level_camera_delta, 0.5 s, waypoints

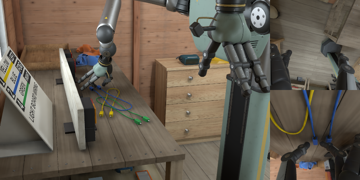R -172 516 1523, -23 87 44, -89 1 -47, 27, tips 0 -24 145, 23 103 129, 0 22 146, -23 103 129. L 196 216 681, 0 100 0, -40 0 92, 126, tips 0 76 145, 23 -101 130, 0 -74 147, -23 -101 130. Base. Camera 541, 0 34 94, 100 -1 0

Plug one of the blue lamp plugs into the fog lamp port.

R500506500500500500501t500500500i500500500m500500500r500500500 L500500500t500500500i500498498r500498498 B500500500
